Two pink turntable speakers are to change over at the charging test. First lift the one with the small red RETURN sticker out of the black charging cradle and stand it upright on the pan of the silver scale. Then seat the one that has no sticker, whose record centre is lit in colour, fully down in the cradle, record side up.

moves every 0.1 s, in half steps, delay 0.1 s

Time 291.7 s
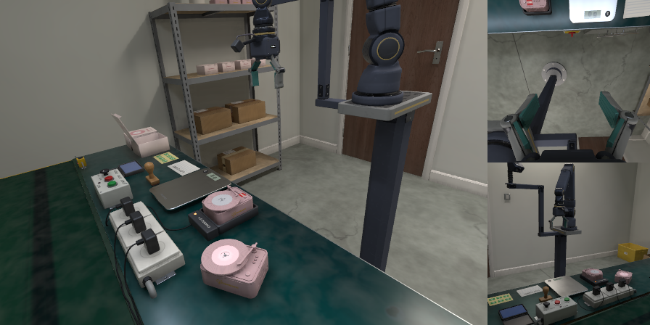C524 R515529452500600500440500580096e576430443

hold
R498506493
R493516480499500502500
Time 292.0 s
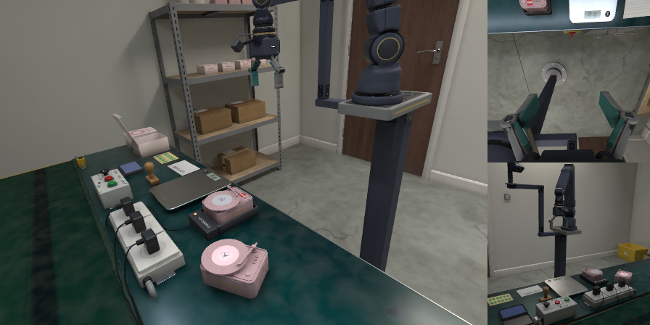C524 R515529451500600500440500580096e576430443

R484528464498500503500
R475538447498500503500
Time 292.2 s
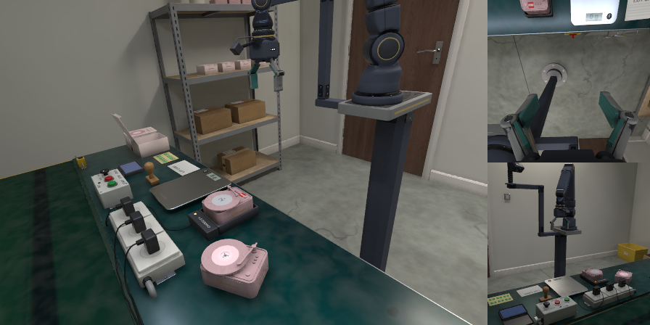C524 R513533447499600499440500580096e573431443

R470548433496500505500
R467554426494500508500
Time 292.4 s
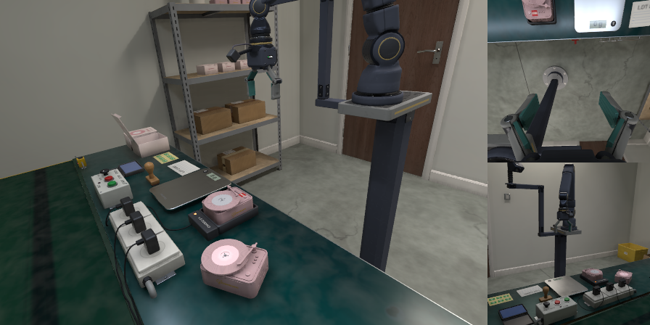C524 R510538440498600498440500580096e568432442

R465554422493500510500
R462554420493500510500
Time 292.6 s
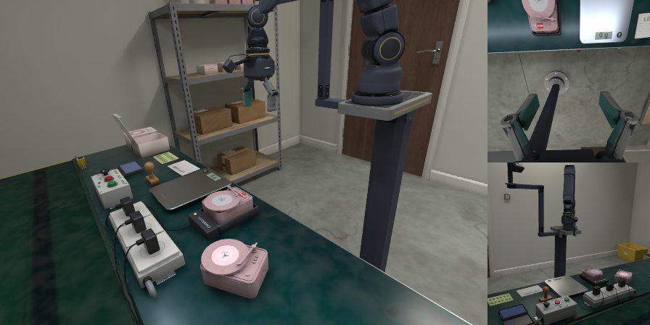C524 R507543433495600496440500580096e565433441

R459556420493500510500
R460558423493498510500
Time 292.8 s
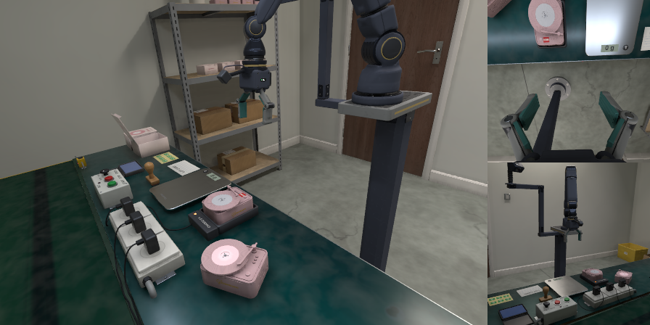C524 R503549424492600494440500580096e558436438

R460560426492498511500
R462562427492500511500
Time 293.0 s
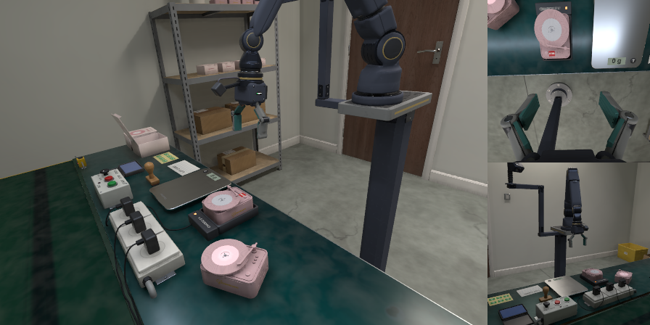C524 R499556416489599492439500579096e551440435

R464562434494500508500
R468560442495500506500
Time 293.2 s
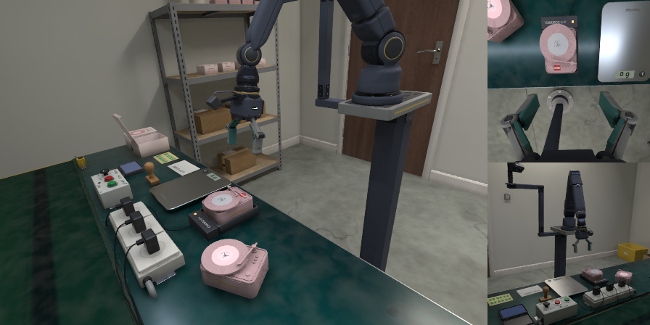C524 R495563408486598489439500579096e545445431

R475554457495500506500
R483544475
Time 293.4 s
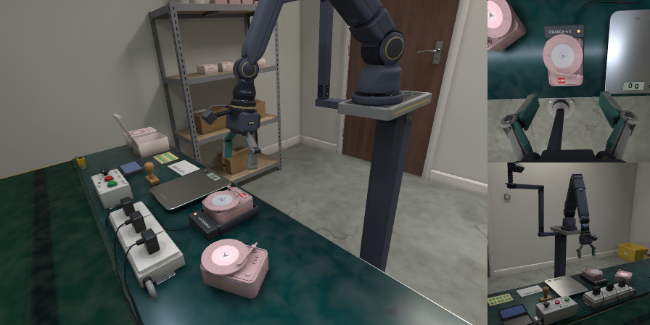C524 R491570402484598488439500579096e539450426

R491526488
R495510496
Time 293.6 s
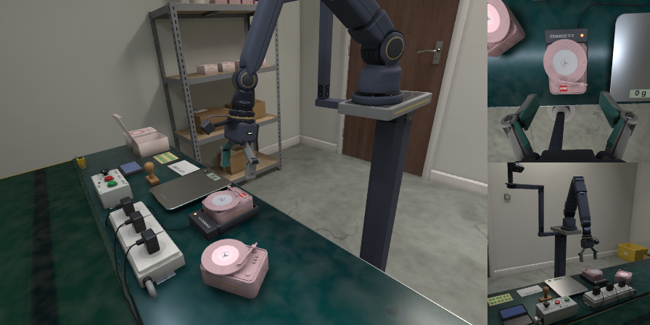C524 R490574400483598487439500579096e536454424

hold
hold
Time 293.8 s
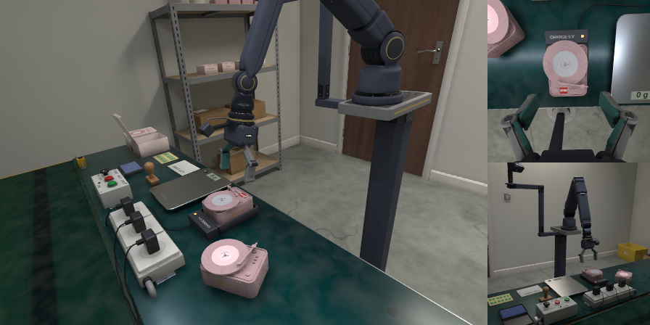C524 R490575400483598487439500579096e535455423

R500502500
R498512496
R496526492
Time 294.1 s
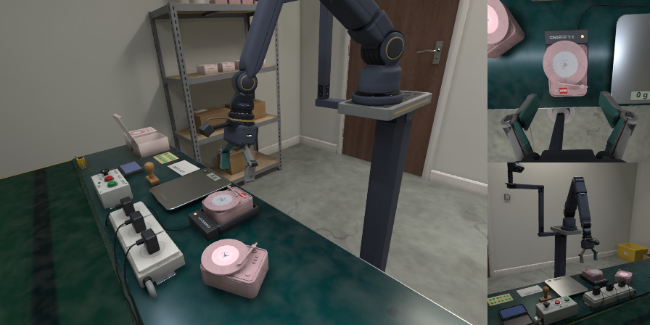C524 R490575400482598487439500579096e535456423

R492544491
R490554490
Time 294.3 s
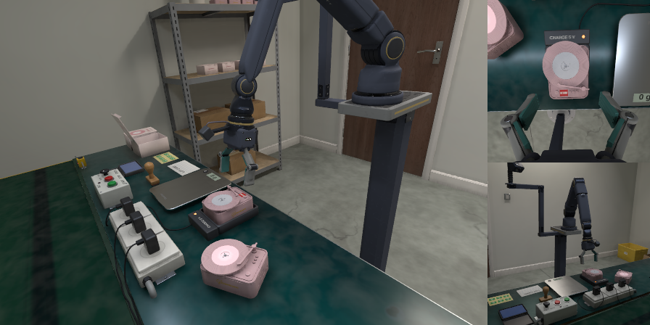C524 R489579398483598487439500579096e532460422

R493552490
R493542492
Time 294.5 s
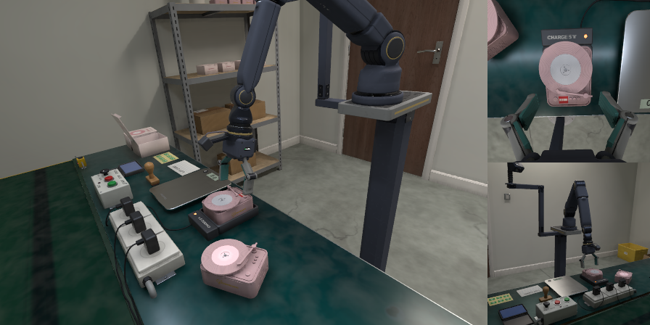C524 R488585397483598487439500579096e529465420

R495532494
R494524495
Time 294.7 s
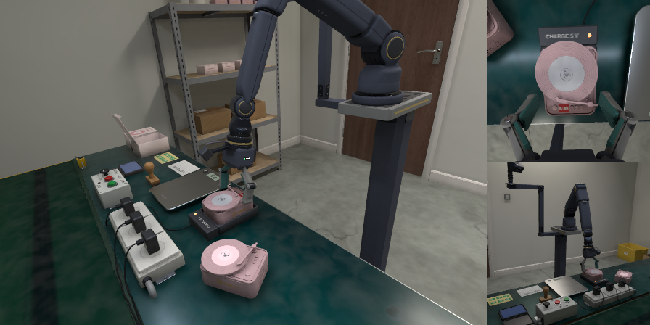C524 R487589397483598487439500579096e528467419

hold
R500504500
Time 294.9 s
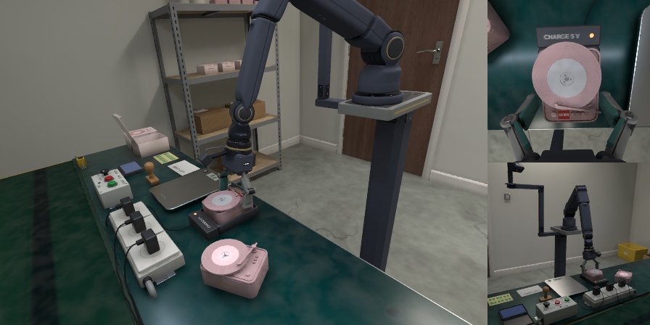C524 R487592396483598487439500579096e526469419

hold
R500500500500502500478
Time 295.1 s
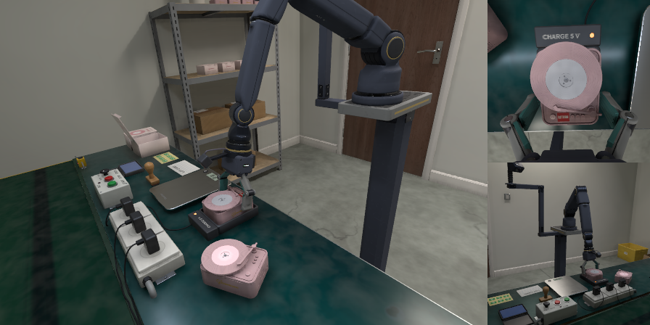C524 R487592396482598487439500579096e526470419

hold
hold
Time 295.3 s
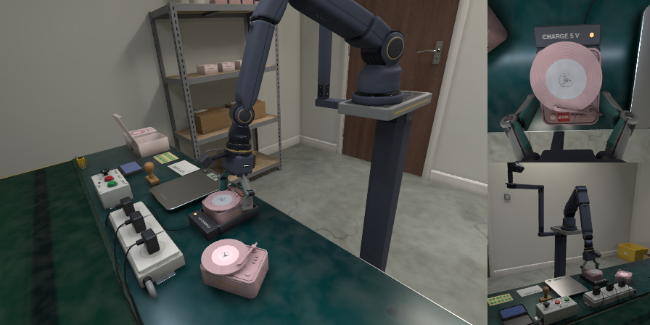C524 R487592396482598487440500580096e526470418

hold
hold
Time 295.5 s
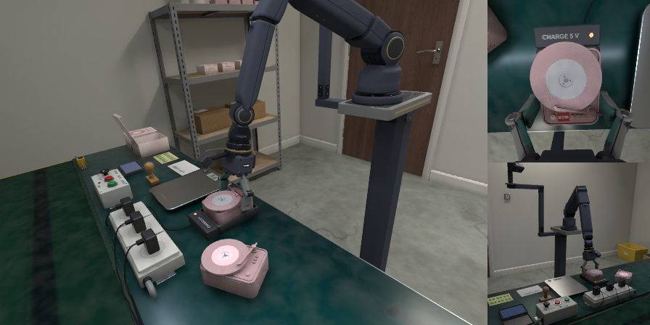C524 R486592396482598487440500580087e526470418

hold
hold
